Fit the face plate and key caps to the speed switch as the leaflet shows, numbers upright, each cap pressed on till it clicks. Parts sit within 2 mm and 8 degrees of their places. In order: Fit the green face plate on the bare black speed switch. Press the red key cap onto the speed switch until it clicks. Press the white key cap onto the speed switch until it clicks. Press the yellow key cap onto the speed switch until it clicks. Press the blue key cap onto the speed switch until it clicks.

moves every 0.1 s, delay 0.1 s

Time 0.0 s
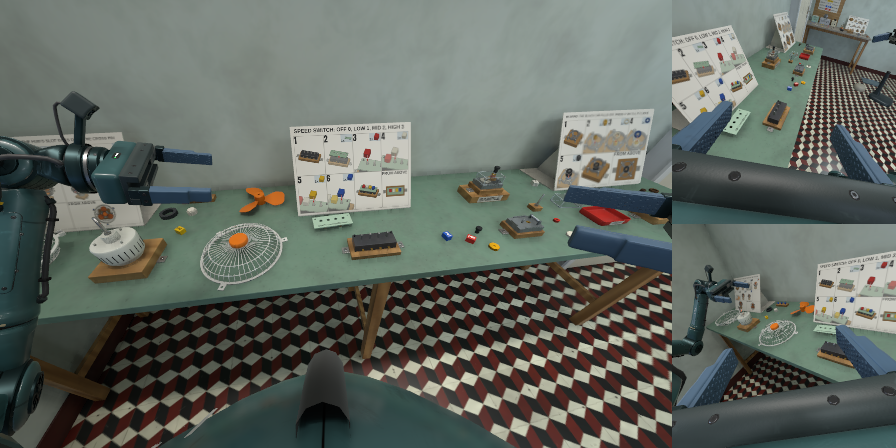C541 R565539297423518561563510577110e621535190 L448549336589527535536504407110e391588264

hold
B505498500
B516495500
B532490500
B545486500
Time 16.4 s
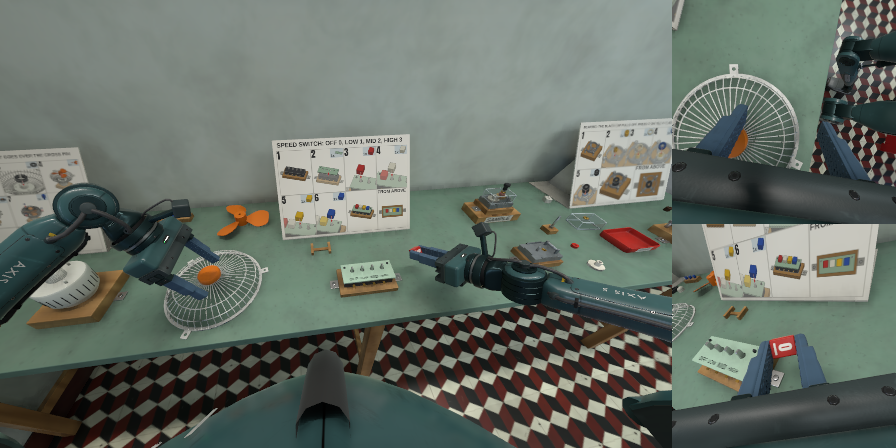C541 R550606344437538568576512564025e631556255 L436599318544590506513500401079e377575253

R484492498502481498500
R483492497501481496500e496495515
R483492496500481495500
R482494495499482494500
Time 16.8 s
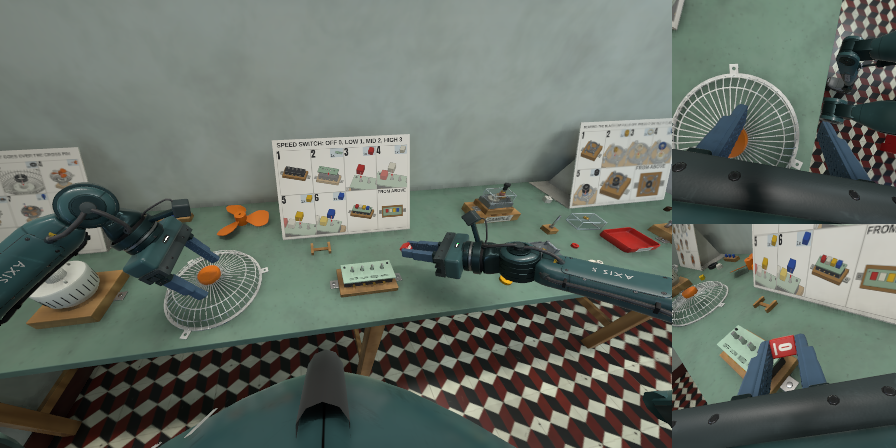C541 R543603343422539549555507583025e629555260 L436598318544590506513500401079e377575253

R481494496499483492500
R480496496499483491500
R480497495498484490500
R480499494498485488500
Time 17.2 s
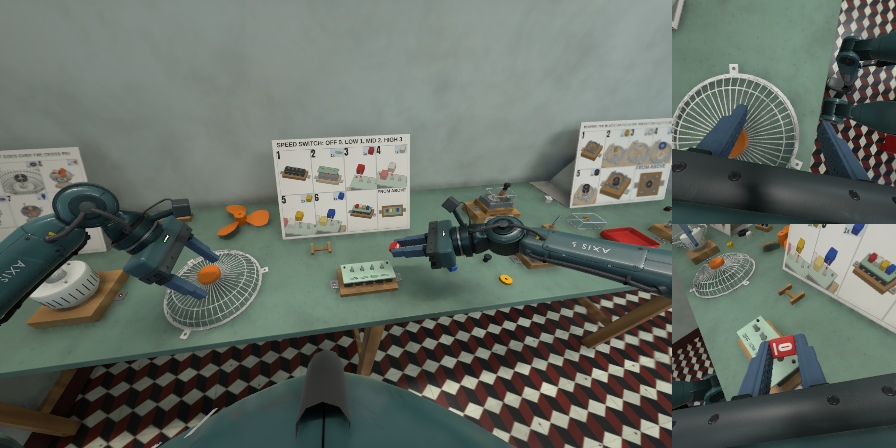C541 R536601341417549528534504594025e626552269 L436598318544590506513500401079e377575253

R479500494498486487500
R478502495499487486500
R478504496499487486500
R478506495499488485500
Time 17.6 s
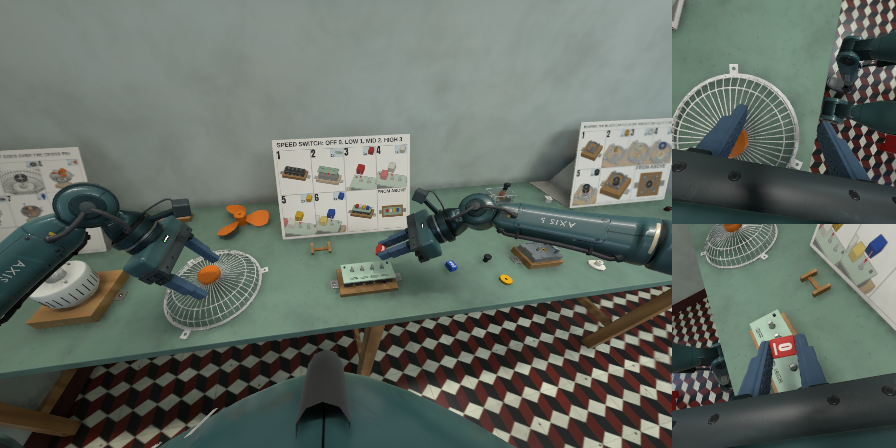C541 R527602339425565510515501599025e620548280 L436598318544590506513500401079e377575253

R479507496500489484500
R479507496501490483500
R480508496501490483500
R480509496501491484500
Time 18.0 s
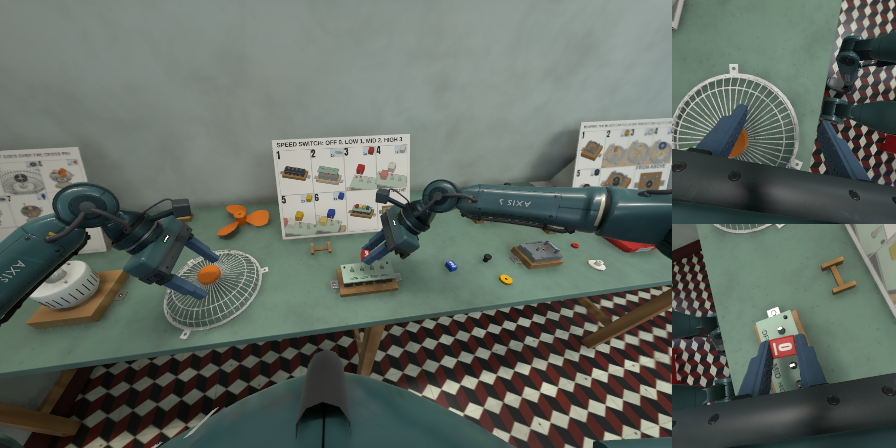C541 R518605337442581500499500600025e609542292 L436598318544590506513500401079e377575253

R482509497501492485500
R487506498501494488500
R491504498501496492500e481488510
Re490493505
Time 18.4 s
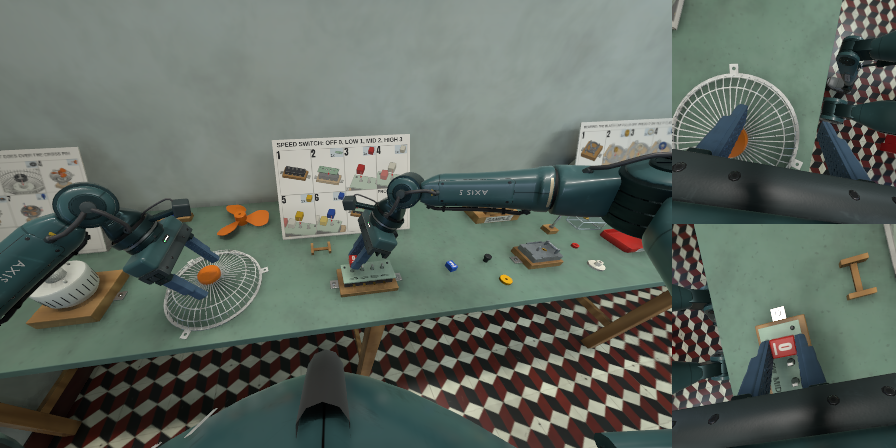C541 R511608336460591495488500599025e594536302 L436598318544590506513500401079e377575253

hold
R500500500500500500500
R500500500
R500500500
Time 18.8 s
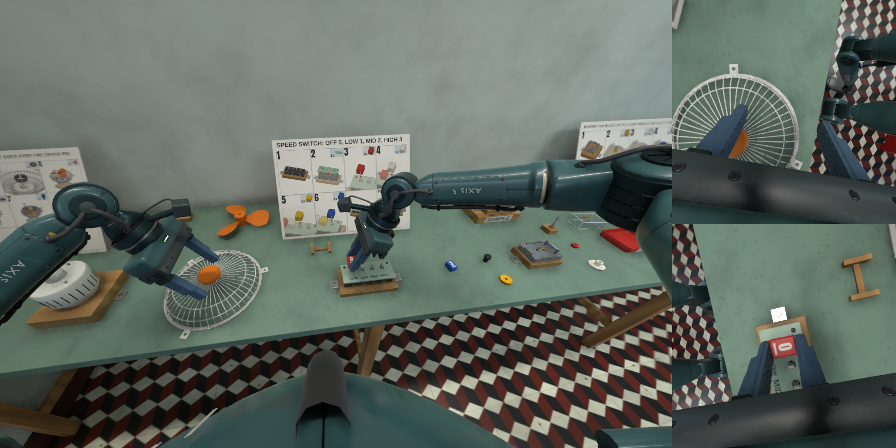C541 R511608336461592495488500599025e594536303 L436598318544590506513500401079e377575253

R502503501
R503506501500499500500
R502509500
R501510500
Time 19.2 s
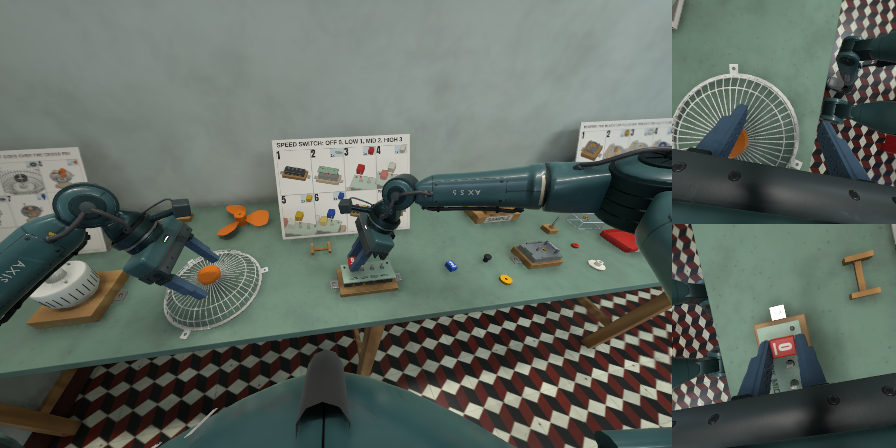C541 R511610336461592495487500599025e594537303 L436598318544590506513500401079e377575253

R500510500
R500510500
R500511500
R500511500
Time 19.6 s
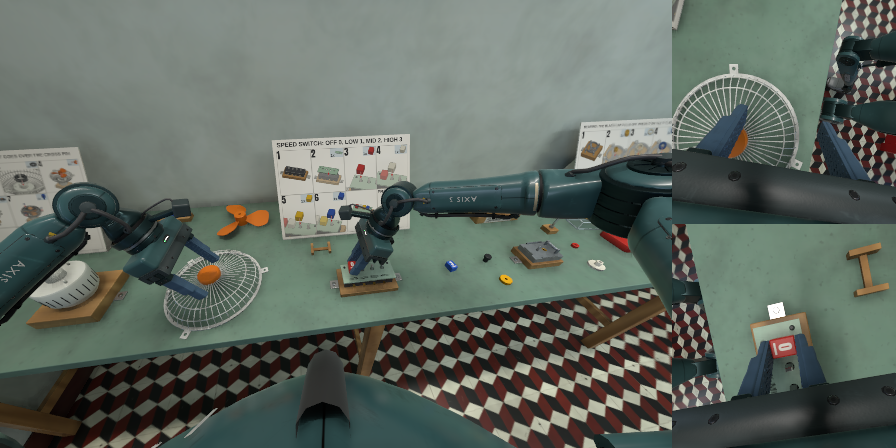C541 R511614336461592495487500599025e593539303 L436598318544590506513500401079e377575253

R500509500
hold
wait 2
R500504500
R500500500
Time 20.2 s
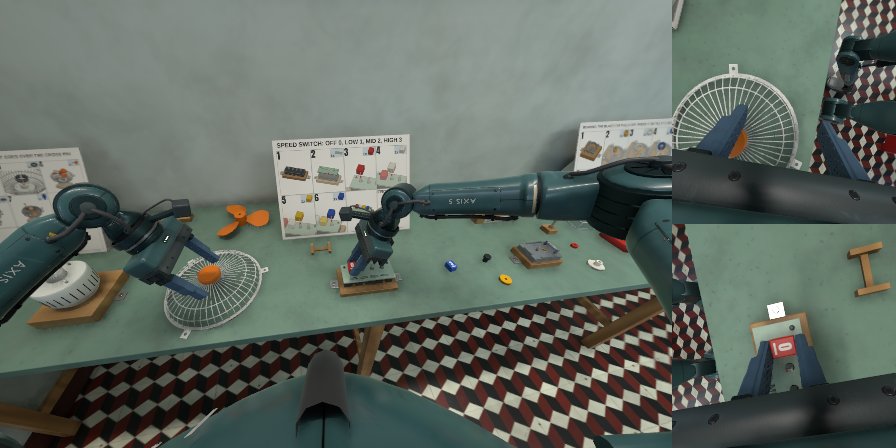C541 R511614337460592495487500599025e593539303 L436598318544590506513500401079e377575253

R500499500
hold
hold
hold
R500504500
